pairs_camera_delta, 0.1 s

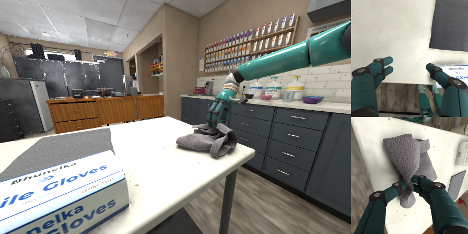R 154 32 469, -44 89 -9, -69 -40 -60, 2, tips 0 -11 144, 12 6 146, -12 9 147. L -461 -53 54, -17 86 47, 82 -14 56, 70, tips 0 44 146, 12 -42 147, -12 -43 147. Head -34 14. Camera 1064, 0 -97 -25

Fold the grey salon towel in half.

R: position x=+9 y=+11 z=+9 rotation rx=-0.5 ry=-0.2 rz=+1.0 grip=-2 thumb thumb_x=+0 thumb_y=+14 thumb_z=-6 index index_x=+0 index_y=-11 index_z=-5 middle middle_x=+0 middle_y=-13 middle_z=-6 | L: position x=+0 y=+0 z=+0 grip=-1 thumb thumb_x=+0 thumb_y=+0 thumb_z=+0 index index_x=+0 index_y=+0 index_z=+0 middle middle_x=+0 middle_y=+0 middle_z=+0
